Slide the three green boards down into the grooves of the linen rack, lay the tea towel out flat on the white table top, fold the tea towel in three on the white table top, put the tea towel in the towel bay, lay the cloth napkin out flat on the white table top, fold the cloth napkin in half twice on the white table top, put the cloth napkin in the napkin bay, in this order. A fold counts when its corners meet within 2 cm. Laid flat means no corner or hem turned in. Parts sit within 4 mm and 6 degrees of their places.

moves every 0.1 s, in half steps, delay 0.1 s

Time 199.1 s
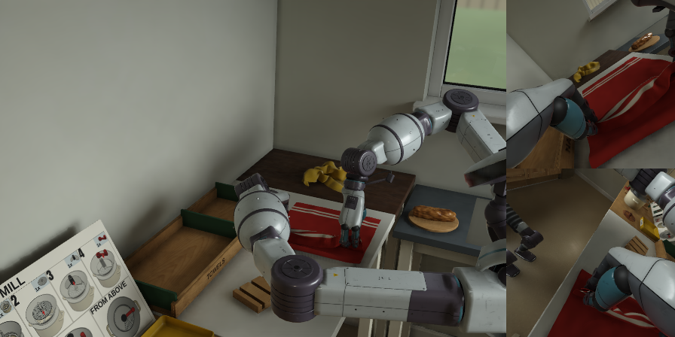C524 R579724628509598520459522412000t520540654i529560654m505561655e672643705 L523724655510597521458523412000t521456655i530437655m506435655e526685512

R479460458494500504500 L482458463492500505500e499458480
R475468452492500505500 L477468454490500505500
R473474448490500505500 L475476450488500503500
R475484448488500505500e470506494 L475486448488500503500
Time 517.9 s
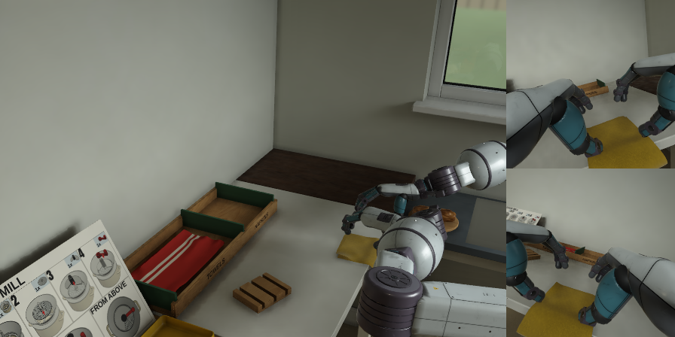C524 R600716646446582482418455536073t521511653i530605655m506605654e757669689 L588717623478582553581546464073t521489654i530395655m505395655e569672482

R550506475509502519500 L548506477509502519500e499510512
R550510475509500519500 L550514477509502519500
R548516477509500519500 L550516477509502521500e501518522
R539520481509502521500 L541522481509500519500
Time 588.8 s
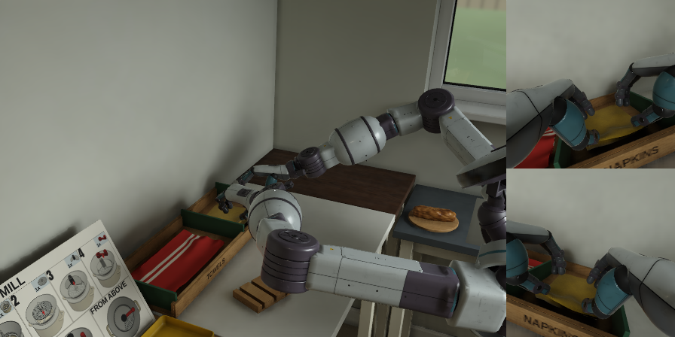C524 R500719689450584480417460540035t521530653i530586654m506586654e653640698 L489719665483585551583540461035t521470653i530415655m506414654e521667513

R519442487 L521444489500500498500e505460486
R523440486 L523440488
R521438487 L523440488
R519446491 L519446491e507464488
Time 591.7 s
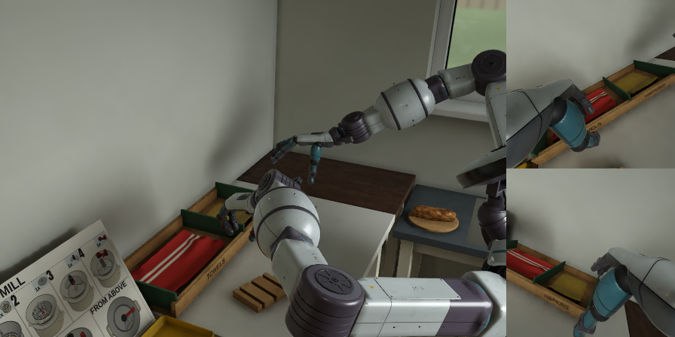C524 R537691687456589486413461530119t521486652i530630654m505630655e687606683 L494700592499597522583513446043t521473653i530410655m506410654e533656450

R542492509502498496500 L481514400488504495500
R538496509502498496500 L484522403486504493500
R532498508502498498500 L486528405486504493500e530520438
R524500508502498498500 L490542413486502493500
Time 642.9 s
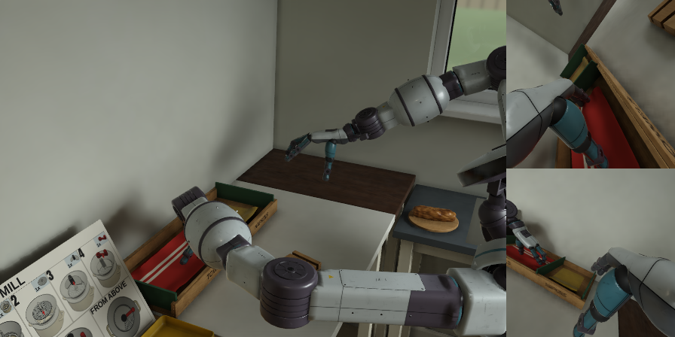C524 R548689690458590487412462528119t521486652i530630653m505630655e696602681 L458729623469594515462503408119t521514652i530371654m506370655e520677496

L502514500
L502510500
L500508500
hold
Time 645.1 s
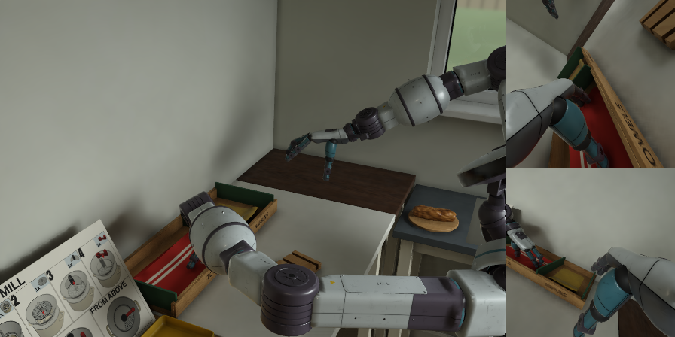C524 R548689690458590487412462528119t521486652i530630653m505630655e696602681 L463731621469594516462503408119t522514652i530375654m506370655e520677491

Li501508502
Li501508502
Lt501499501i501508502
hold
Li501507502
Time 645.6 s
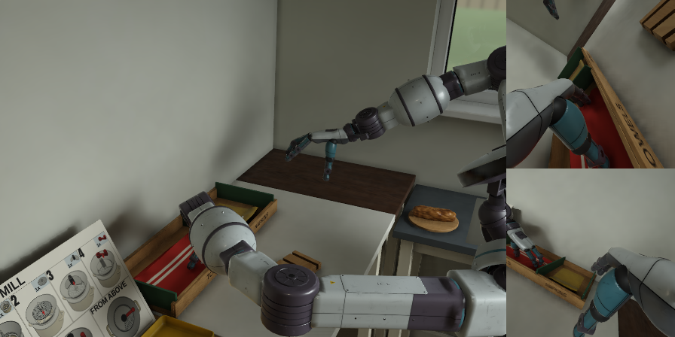C524 R548689690458590487412462528119t521486652i530630653m505630655e696602681 L463730621470594516462504408119t523514652i530378655m506370655e520677491

Lt500499500i501506501
L498508498
L496502496
L496496496
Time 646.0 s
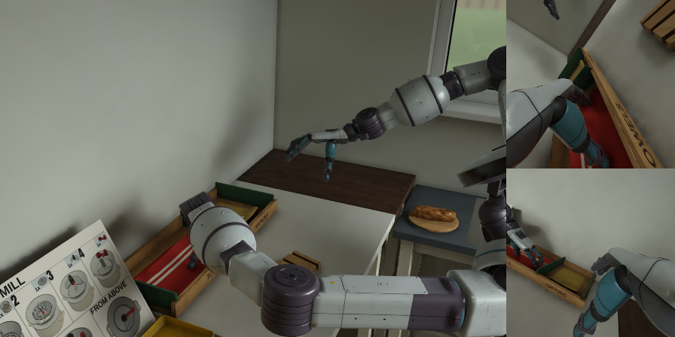C524 R548689690458590487412462528119t521486652i530630653m505630655e696602681 L464730621470594516462504408118t522513652i530381656m506370655e520677490

L498488498t499500500i501505501
L500478500t499501500i500502501
L500468500i500499500
L500460500i500489498e502476502
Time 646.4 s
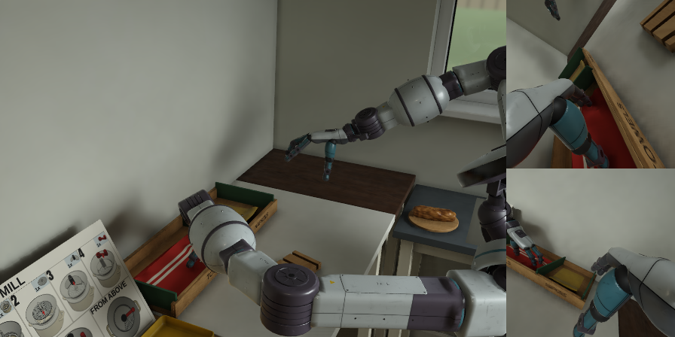C524 R547689690458590487412463528119t521486652i530630653m505630655e696602681 L463728620470594516462503408116t522514652i530385657m506370655e520676490

L500456500i500487497
L500452500
L500452500i499496499
L500452502
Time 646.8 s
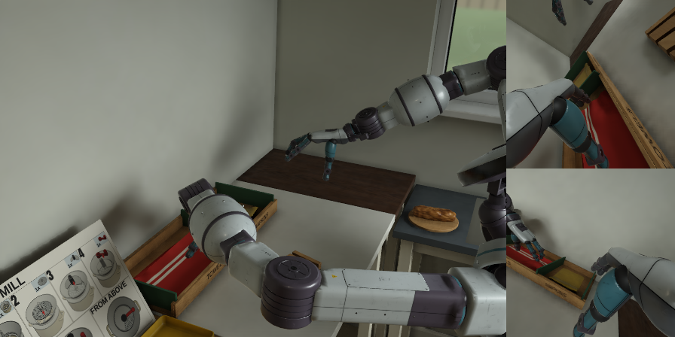C524 R548689690458590487412463528119t521486652i530630653m505630655e696602681 L463718620469594515462503408119t522514652i530372654m506370655e521671491

L500458500e502476504
L500466500i500498499
L498474500
L500486500
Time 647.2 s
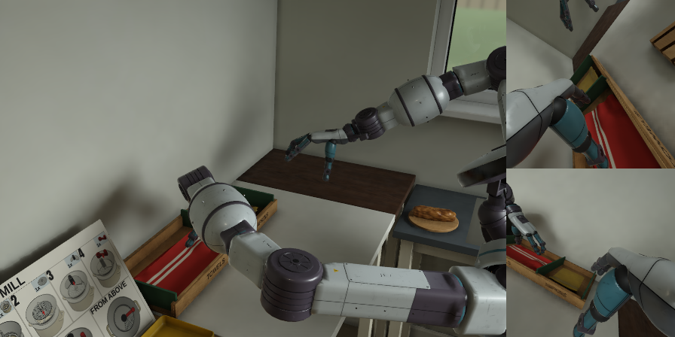C524 R548690690458590487412463528119t521486652i530630653m505630655e696602681 L463711620469594515462503408119t522514652i530373654m506370655e521668491

L500494500
hold
hold
hold
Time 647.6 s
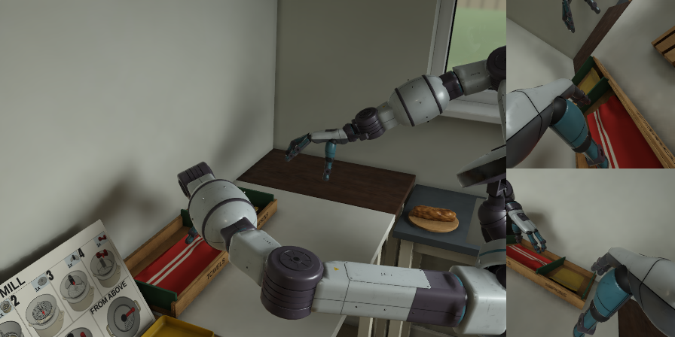C524 R547689690458590487412462528119t521486652i530630653m505630655e696602681 L463709620469594515462503408119t522514652i529375655m506370655e521667492

L499496486500498500500
L500490470500496498500
L498480446500492498500e505488450
L499476430500490498500
L496472418500488496500e513484423
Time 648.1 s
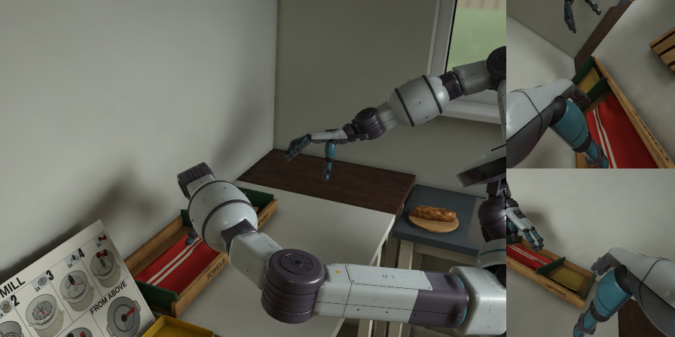C524 R547689690458590487412463528119t521486652i530630653m505630655e696602681 L463707615470594514464503407119t522514652i529375655m506370655e521666486

L496478412500488496500
L494478411500488496500
L494478411500488496500e519492423
L494482411500488496500
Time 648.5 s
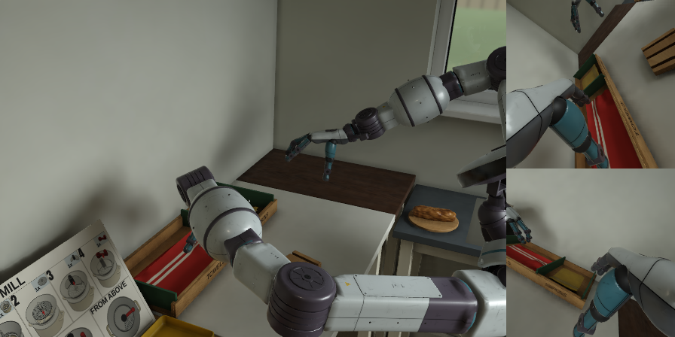C524 R547689690458590487412462528119t521486652i530630653m505630655e696602681 L462702597470595512473504404119t522514652i529375655m506370655e525664470

L494482409500488496500
L492486409498488496500e523500433
L490486409498488496500
L490488409500488496500e526496438
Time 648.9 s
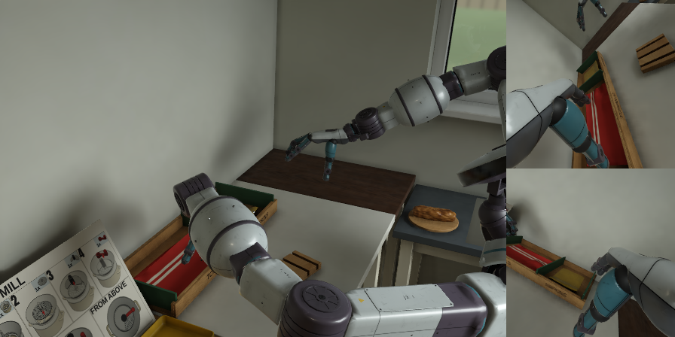C524 R547689690458590487412462528119t521486652i530630653m505630655e696602682 L461698576471595510482505402119t522514652i529375655m506370655e531663452

L490492409500488496500
L490490411500490496500
L492492417500490496500
L493498429498490496500
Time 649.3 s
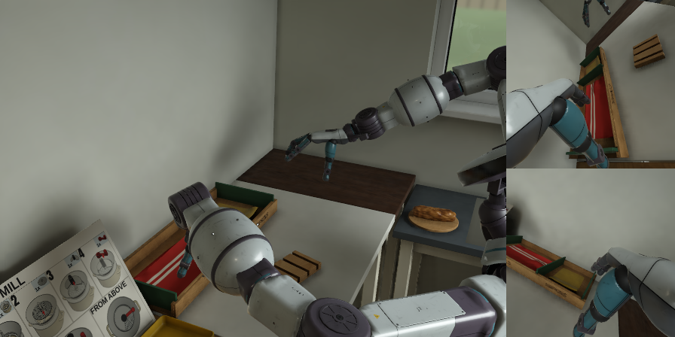C524 R548689690458590487412462528119t521486652i530630653m505630655e696602682 L460696558473596508490506401119t522514652i529375655m506370655e537665440

L492498441498492498500e520500465
L495500458498494498500
L496500472
L497500486
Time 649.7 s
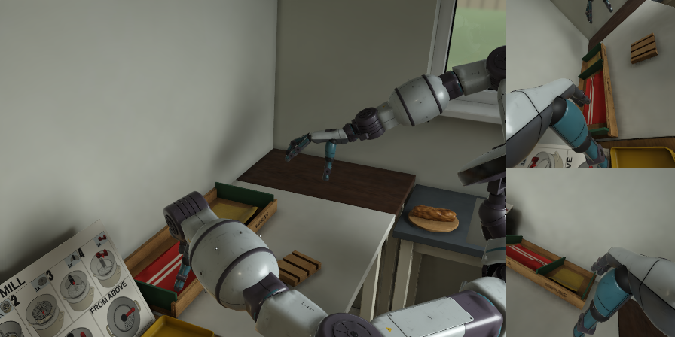C524 R548689690458590487412462528119t521486652i530630653m505630655e696602682 L459696547474596506495505400119t522514652i529375655m506370655e540666434

L498500494
hold
hold
hold
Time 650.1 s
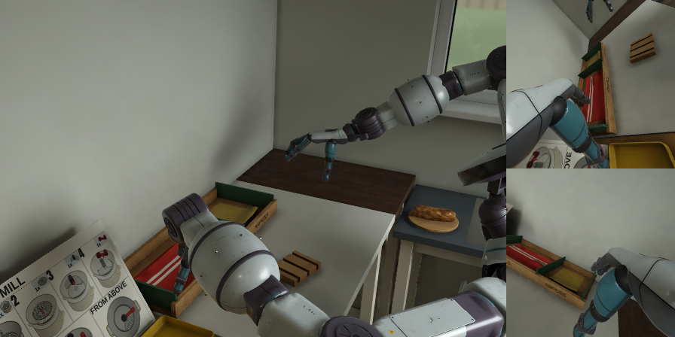C524 R547689690458590487412463528119t521486652i530630653m505630655e696602682 L458696546474596506495505400119t522514652i529375655m506370655e540666434

hold
hold
hold
hold
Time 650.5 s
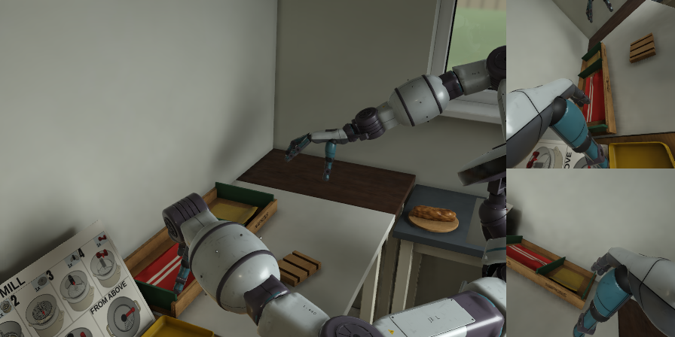C524 R547689690458590487412463528119t521486652i530630653m505630655e696602682 L458696546474596506495505400119t522514652i529375655m506370655e540666434

hold
hold
hold
hold
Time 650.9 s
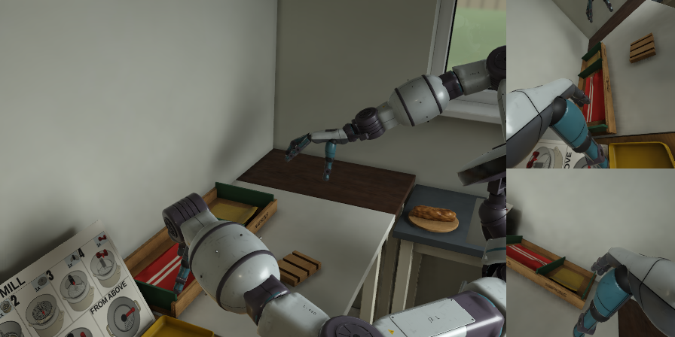C524 R547689690458590487412463528119t521486652i530630653m505630655e696602682 L458696546474596506495505400119t522514652i529375655m506370655e540666434

done
